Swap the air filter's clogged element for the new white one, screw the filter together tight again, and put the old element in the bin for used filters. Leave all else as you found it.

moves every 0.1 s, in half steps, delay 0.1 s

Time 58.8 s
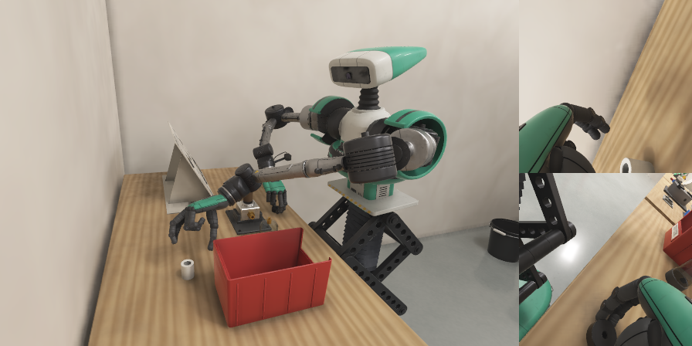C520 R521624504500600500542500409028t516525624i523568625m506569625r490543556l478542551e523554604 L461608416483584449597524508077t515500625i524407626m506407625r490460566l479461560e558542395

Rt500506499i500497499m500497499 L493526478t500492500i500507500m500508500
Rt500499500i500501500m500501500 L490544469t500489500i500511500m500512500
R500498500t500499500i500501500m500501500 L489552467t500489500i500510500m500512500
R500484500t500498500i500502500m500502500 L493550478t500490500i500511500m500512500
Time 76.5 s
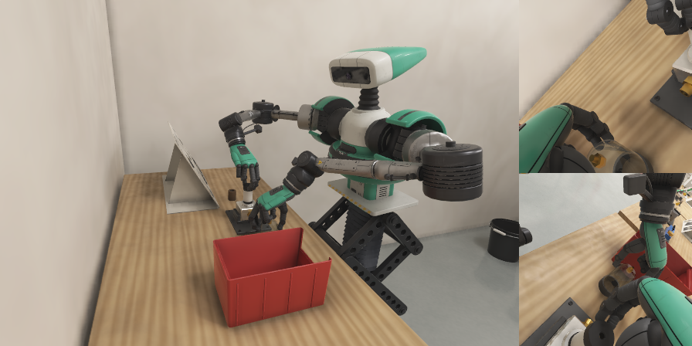C520 R494593483500600499552499415029t515523624i524567625m506567625r490543556l478542551e506547581 L511608440500600500600500507047t515486624i524425626m507424626r490458556l478459551e590542377

R500500500 L500500500
Rt501519495m500493498
R499500498
hold
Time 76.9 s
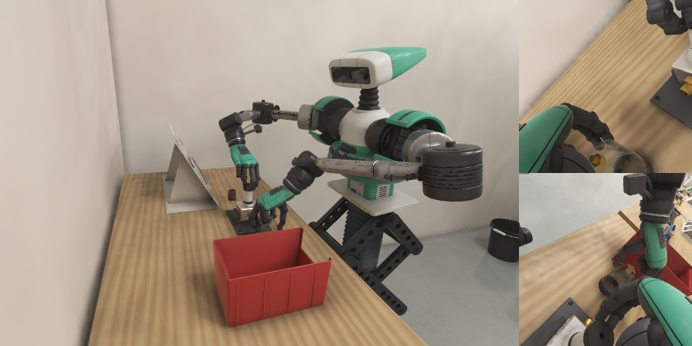C520 R494592483500600499552499415029t515523624i524567625m506567625r490543556l478542551e506547581 L511608440500600500600500507047t515487624i524425626m507424626r490458556l478459551e589542377

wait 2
R499500498500518500500
R499500498500538500500
R500502500501564502500
R497502499501586502500e524472542 Lt502480497m499511497r500499499l500499500
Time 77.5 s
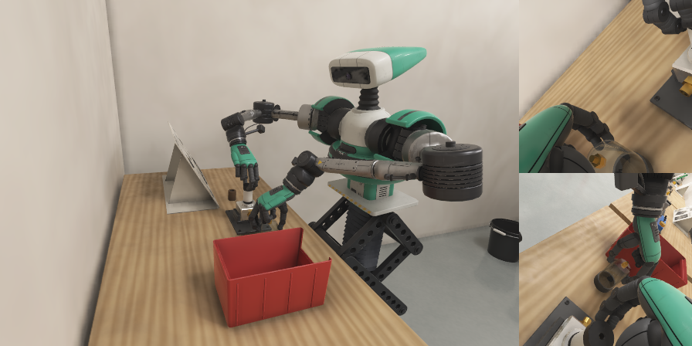C520 R494592483500600500535500406029t515522624i524567625m506567625r490543556l478542551e508545585 L511608440500600500600500507047t515487624i524425626m507424626r490458556l478459551e590542377

R497502499501594502500
R498502501501592502500
R498502501500590500500
R497502499500592500500e492506486
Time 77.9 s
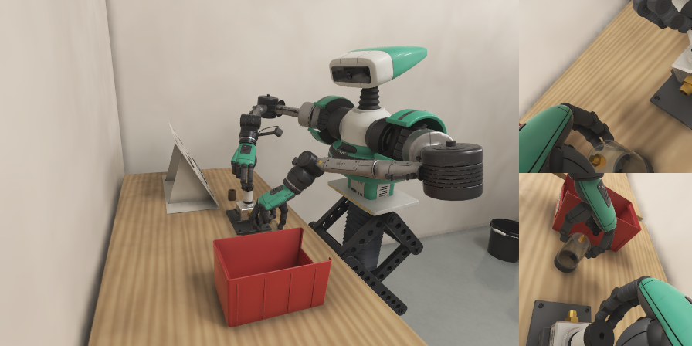C520 R494593483500600500469500405029t514523624i524567625m506567625r490543556l478542551e512540590 L511608440500600500600500507047t515487624i524425626m506424625r490457556l478458551e590541377

R497502499501594502500
R497502499501598502500
R497502499501602502500e467484424
R500502500501606502500
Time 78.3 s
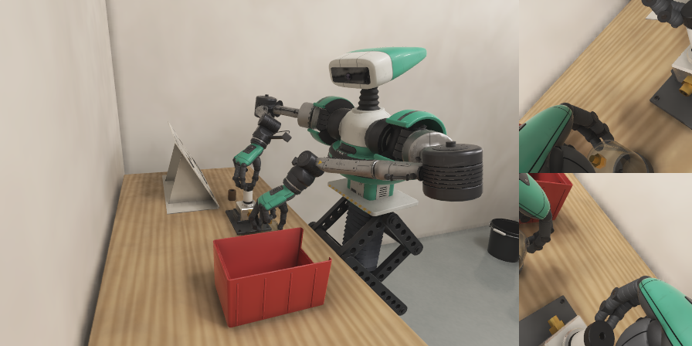C520 R494593483500600499421500439029t514522624i524566625m506567625r490543556l478542551e508541584 L511608440500600500600500507047t516487624i524425626m506424625r490457556l478458551e590542377

R498498501503590501500e474474413
R500492500503550501500t504519495i499491498m500492498
R500490500
R498490501
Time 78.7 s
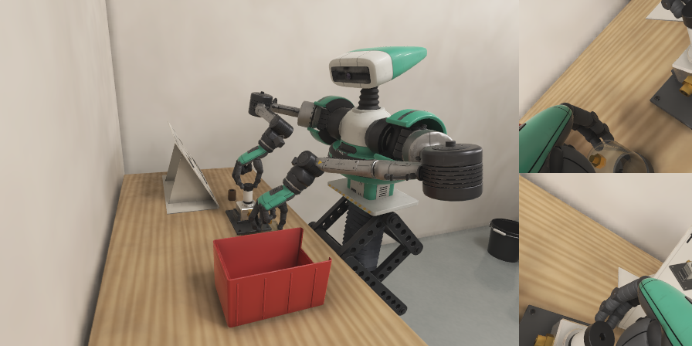C520 R494593483499600499400499494029t513522624i524566625m506567625r490543556l478542551e503537569 L511608440500600500600500507047t516487624i524425626m506424625r490457556l478458551e589541377

L500500500
Lt500480497
hold
R498492497t502512497i499494498m500495498
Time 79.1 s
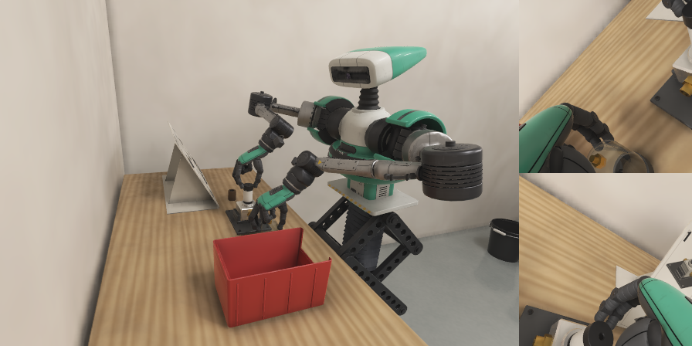C520 R494593483499600500400499495029t514522624i524566626m506567626r490543556l478542551e503537569 L511608440500600500600500507047t516487624i524425626m506424625r490457556l478458551e590541377

R492492495t500502500i500499500m500499500
R489492493501498497500t500499500i500501500m500501500
R488494491501496497500i500503500m500503500
R488500491500494500500t501502499i500504500m500504500
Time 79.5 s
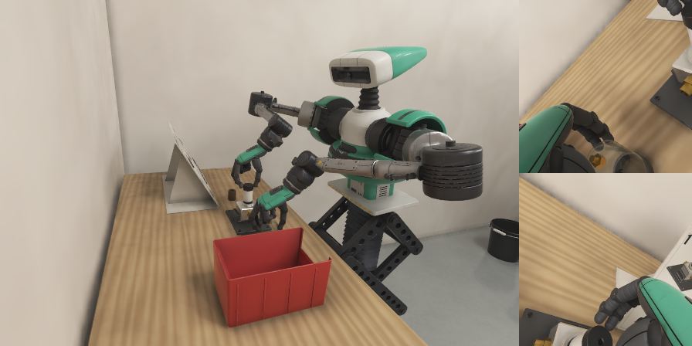C520 R493591482500600500400500493036t513515625i524567625m506567626r490543556l478542551e503536568 L511608440500600500600500507047t515487624i524425626m506424625r490457556l478458551e589541377

R485502491500492500500t502503499i500504500m500504500
R485504491502490499500t502500499i500509500m500509500r500499502l500499502
R489504490502488499500t503502500i500509500m500509500r500497504l500499503
R493504488500488500500t502505500r500498506l501498506
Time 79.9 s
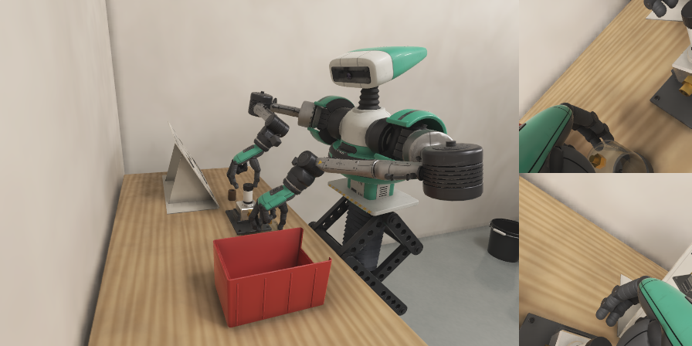C520 R490591480500600500401500488051t514508624i524573625m506574626r490542557l478541552e503537568 L511608440500600500600500507047t515487624i524425626m506424625r490457556l478458551e589541377

R493504488500488500500t502507500r500499503
R491506489500488500500t501509500r500500502l500500503
R490506492499486498500t500509500r500500502l500500502
R491506494501486497500t499509500
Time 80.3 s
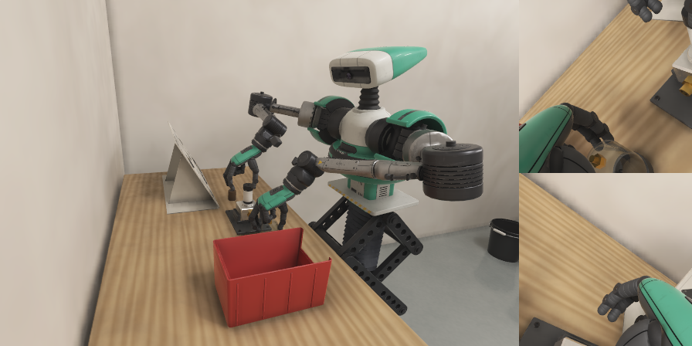C520 R489592477500600499403500477053t518510624i524578625m506579626r490540562l478540557e503537569 L511608440500600500600500507047t515487624i524425626m506424625r490457556l478458551e589541377

R490506495502488499500t498509500r500500502l501499502
R488506496500488500500t497508500r500500502
R488506500500486500500t496507500r500500502
R489506502500486500500t495504500r500500502 Lt499480497
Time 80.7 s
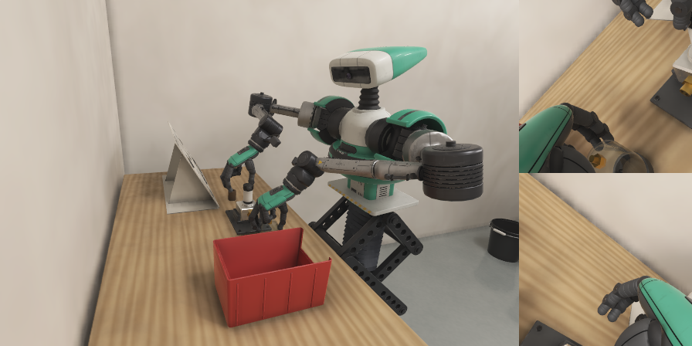C520 R487592476500600499405500469046t519518624i524578625m506579626r490540565l479539559e503538570 L511608440500600500600500507047t515487624i524425626m506424625r490457556l478458551e589541377

R490506504502488499500t494501500
R490504504502488499500t493498500
R492504505500486500500t493497500
R493504507500486500500t493495499
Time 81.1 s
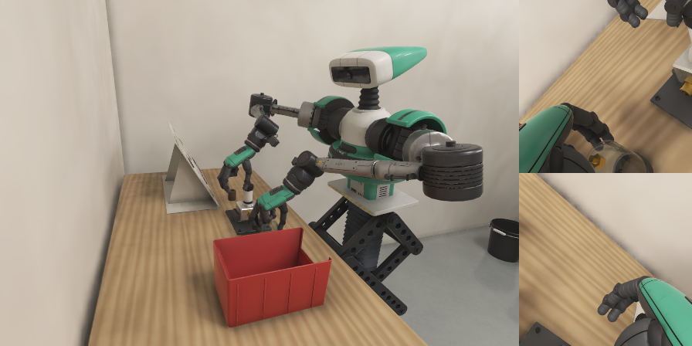C520 R485592475500600499408499460043t517520625i524578625m506579626r490540566l479539559e504539572 L511608440500600500600500507047t514487624i524425626m506424625r490457556l478458551e589541377

R495506508502486499500t493494499
R496506509502486499500t493492499
R497506511501488497500t494491500
R500506512501488497500t495489500e506496517 Lt502481497
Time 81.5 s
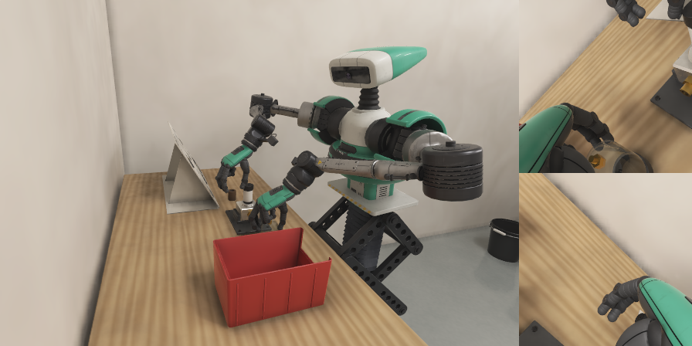C520 R483592476499600500412499453043t514520623i524578625m506579626r490540566l479539559e504539574 L511608440500600500600500507047t514487624i524426626m506424625r490457556l478458551e589541377

R503506512502486499500t496488500
R506506513502486499500t497487500
R507506512499486498500t499486501
R509506511499486498500t501485501
